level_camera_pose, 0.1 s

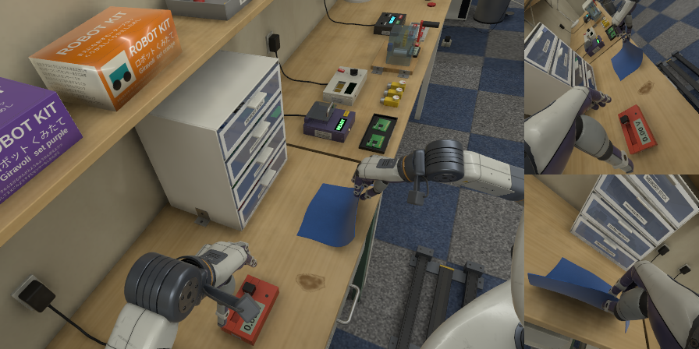R 168 696 590, -23 96 14, -83 -27 49, 0, tips 15 39 125, 16 54 126, 6 44 70, -10 40 62, -21 39 56. L -112 592 302, 0 100 0, -38 0 -92, 96, tips 15 12 123, 21 -106 124, 4 -106 125, -13 -107 122, -28 -104 102. Base. Camera 1585, -8 71 70, 99 11 0
R542674397477596514417473549000t500500500i500500500m500500500r500500500l500500500 L472648326500600500462500408096t500500500i500500500m500500500r500500500l500500500 B500500500

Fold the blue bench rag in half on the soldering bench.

R539672399485598509415483550000t500507498i501492498m500500499r500501499l500501499
